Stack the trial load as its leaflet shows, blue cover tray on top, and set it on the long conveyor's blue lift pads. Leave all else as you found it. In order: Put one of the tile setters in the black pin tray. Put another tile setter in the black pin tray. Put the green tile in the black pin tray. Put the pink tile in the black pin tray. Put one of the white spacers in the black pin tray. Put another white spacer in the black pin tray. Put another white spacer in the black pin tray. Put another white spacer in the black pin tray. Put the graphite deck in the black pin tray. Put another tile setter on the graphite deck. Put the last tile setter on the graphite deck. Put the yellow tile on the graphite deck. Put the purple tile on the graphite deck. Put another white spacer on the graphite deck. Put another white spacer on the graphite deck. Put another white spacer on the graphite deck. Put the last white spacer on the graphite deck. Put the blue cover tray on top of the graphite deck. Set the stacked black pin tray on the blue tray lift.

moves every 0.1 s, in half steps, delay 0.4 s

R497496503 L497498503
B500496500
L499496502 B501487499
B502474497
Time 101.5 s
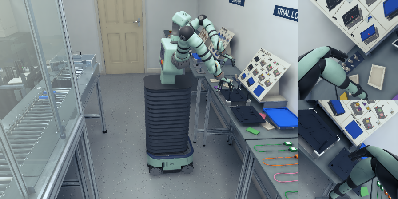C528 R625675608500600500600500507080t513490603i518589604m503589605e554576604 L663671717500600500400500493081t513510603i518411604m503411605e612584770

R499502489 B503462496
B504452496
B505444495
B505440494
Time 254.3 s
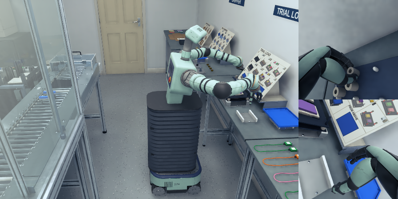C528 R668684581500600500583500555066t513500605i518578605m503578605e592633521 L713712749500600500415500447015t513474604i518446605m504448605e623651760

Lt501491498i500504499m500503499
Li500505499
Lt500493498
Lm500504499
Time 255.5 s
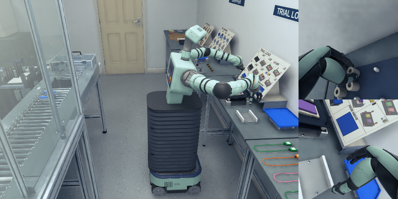C528 R668684581500600500583500555066t513500605i518578605m503578605e592633521 L713711749500600500415500447012t513473604i518448605m503450606e623651760

L430452431499552502500t500489497
L424454426499558502500t500488496i499508497e458468530
L424454423499560502500
L424456423499558502500
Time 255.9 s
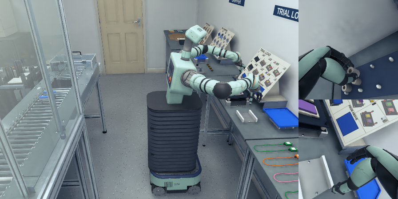C528 R668684581500600500583500555066t513500605i518578605m503578605e592633521 L706700742500600501407501463012t513473604i518448605m503450606e618646765

L428458421499558502500
L435460417497560503500
L452466408497560503500
L470474400499558502500
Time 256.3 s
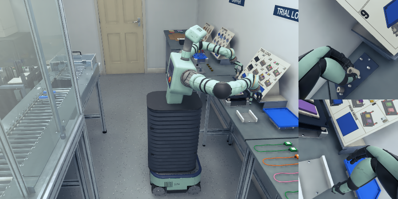C528 R668684581500600500583500555066t513500605i518578605m503578605e592633521 L690691726501600501400501505011t513473604i517448605m504450605e609639772

L485482392499558502500
L494486388499558502500
L497492397500552500500
L495496414498544499500
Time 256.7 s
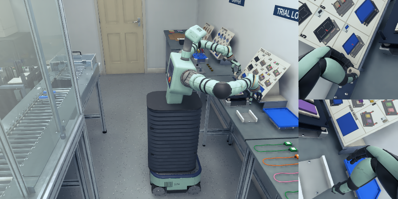C528 R668684581500600500583500555066t513500605i518578605m503578605e592633521 L679683707501600500412500548011t513473604i517448605m504450605e606636773

L496502444498530499500t501491497i500506498m500504498
L497504470498516499500t500492498i500505499
L496502489m500503499
Lt500492498
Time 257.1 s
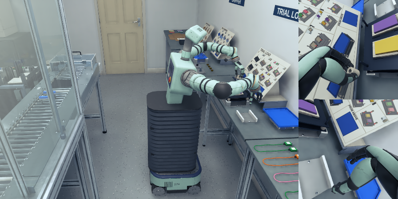C528 R668684581500600500583500555066t513500605i518578605m503578605e592633522 L678681684500600501439499579011t513473604i517448605m504450605e619639763

L497498503499500502500
hold
hold
L497498500
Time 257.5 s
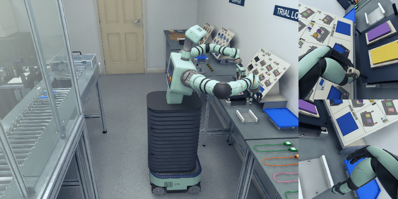C528 R668684581500600500583500555066t513500605i518578605m503578605e592633521 L677683678500600500448500585012t513473604i518448605m504450605e624642758

L497502500500500497500
L499506502498500496500
L499512502
L499518502
L499524502
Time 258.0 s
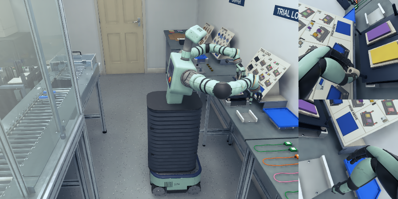C528 R668684581500600500583500555066t513500605i518578605m503578605e592633521 L677683678500600500448500585012t513473604i518448605m504449605e624642758

L499532502e503514497
L496538502e501516498
L496530502
L499516502
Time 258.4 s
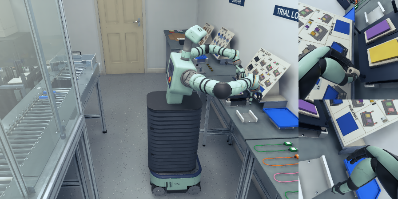C528 R668684581500600500583500555066t513500605i518578605m503578605e592633521 L677686678501600499448502585012t513473604i518448605m504449605e624644759

hold
hold
hold
Lt500496499i500503499m500502499
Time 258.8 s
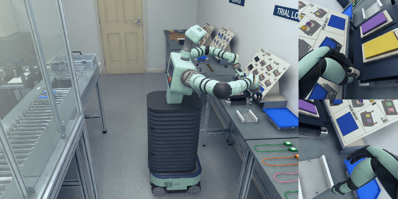C528 R668684581500600500583500555066t513500605i518578605m503578605e592633521 L677694678501600499448502585012t513473604i518448605m504449605e624647759

Lt501500500i500501500m500501500
Lt500501500i500499500m500499500
L497498500t500501500i500498500m500498500
Lt500502500i500497500m500497500
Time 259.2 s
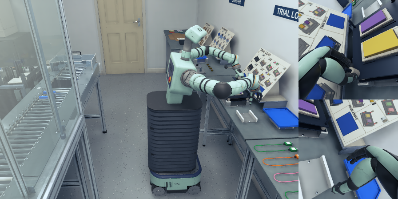C528 R668684581500600500583500555066t513500605i518578605m503578605e592633521 L678695678501600499448502585012t513473604i518448605m504449605e624648759

Lt500503500i500497500m500496500
Lt500506500i500494500m500492500
Li500496500m500494500
hold
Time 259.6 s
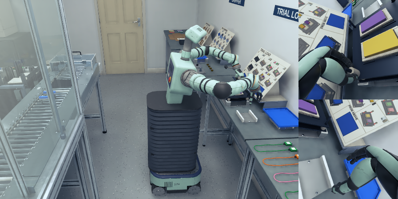C528 R668684581500600500583500555066t513500605i518578605m503578605e592633521 L678695678501600499448502585015t513475604i518447605m504448606e624648759

hold
hold
hold
hold
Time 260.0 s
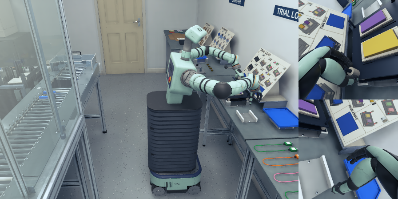C528 R668684581500600500583500555066t513500605i518578605m503578605e592633521 L677695678501600499448502585025t513480605i518441605m504442606e624648759

hold
L499492502
L499482502
L497468503
L498452506
L500448521500498500500
L503454545
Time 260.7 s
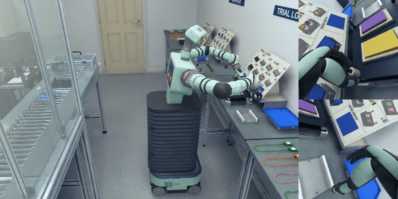C528 R668684581500600500583500555066t513500605i518578605m503578605e592633521 L678694678501600499448502585028t513481604i518441605m504441606e624647759

L509464572500496500500
L512478596500494500500
L516490609499494502500
L518494614500494500500
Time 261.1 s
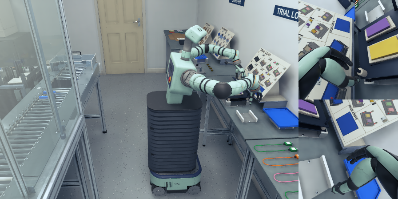C528 R668684581500600500583500555066t513500605i518578605m503578605e592633521 L678684681501600499447502585028t513481604i518441605m504441606e623643760

L523506608502492501500
L530522600502492501500
L539538592502492501500
L547550586503494500500
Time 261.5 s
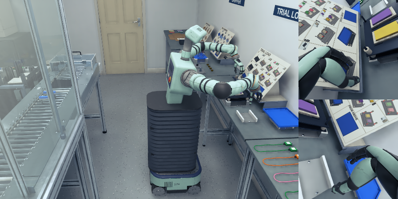C528 R668684581500600500583500555066t513500605i518578605m503578605e592633521 L681681702501600498444502583028t513481604i518441605m504441606e614641768

L551558584503494500500
L550560583503492500500e527534481
L548558579501492498500e532532475
L546554575501494498500
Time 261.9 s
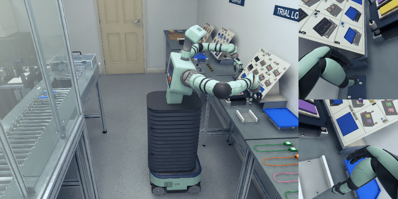C528 R668684581500600500583500555066t513500605i518578605m503578605e592633521 L689687724500600499439501579028t513481604i518441605m504441606e609644772

L537544561503494500500
L524530539
L514514520
hold
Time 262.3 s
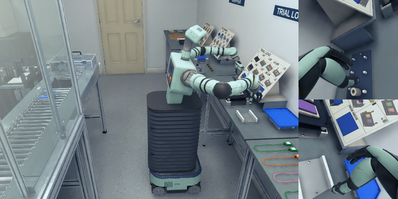C528 R668684581500600500583500555066t513500605i518578605m503578605e592633521 L700700743500600499435501576028t513481604i518441605m504441606e614651769

L497498500501498498500
hold
hold
L498504499
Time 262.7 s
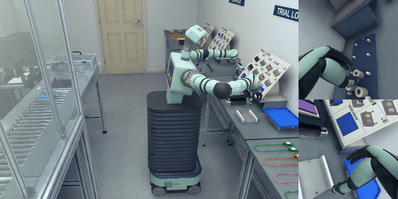C528 R668684581500600500583500555066t513500605i518578605m503578605e592633521 L706707751499600499434500575028t513481604i518441605m504441606e620657763

L500512497
L497518497
L496520499
L497516500
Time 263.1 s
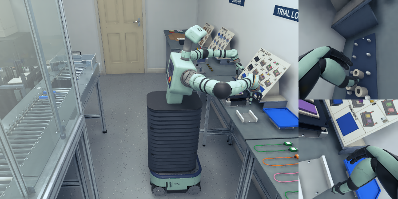C528 R668684581500600500583500555066t513500605i518578605m503578605e592633521 L705707751500600500433500575028t513481604i518441605m504441606e620657763

L497508500
hold
L497498497
hold
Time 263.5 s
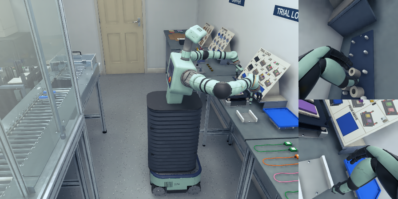C528 R668684581500600500583500555066t513500605i518578605m503578605e592633521 L705712750500600500433500575028t513481604i518441605m504441606e620659762

hold
L497496500t500497500i500503500m500504500
Lt500495500i500505500m500506500
Lt500495500i500505500
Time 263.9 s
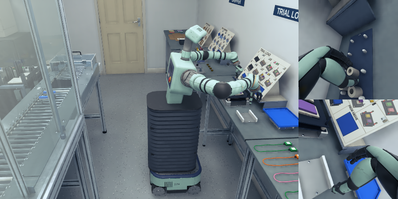C528 R668684581500600500583500555066t513500605i518578605m503578605e592633521 L705713750500600500433500575028t513481604i518441605m504441606e620660762

Lt500495500i500506500m500506500
Lt500496500i500506500m500506500
Lt500496500i500506500m500506500
Lt500501500m500502499
Lt500495498i499503498m500502498
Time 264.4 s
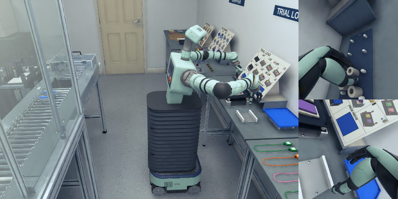C528 R668684581500600500583500555066t513500605i518578605m503578605e592633521 L705713750500600500433500575020t513477604i518445605m504445606e620660762

Lt501489497i499505498m500503498
Lt501486496i499505498
Lt501490497i500504498
Li500505498
